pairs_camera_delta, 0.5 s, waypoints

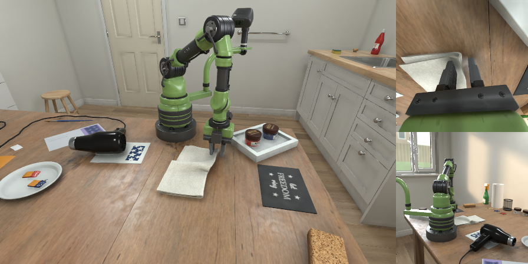R 69 65 703, -1 87 48, 96 13 -23, 27. Camera 424, 0 -88 -48

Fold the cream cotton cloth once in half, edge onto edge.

position x=-40 y=-27 z=-80 rotation rx=+0.0 ry=-8.5 rz=-4.8 grip=+10
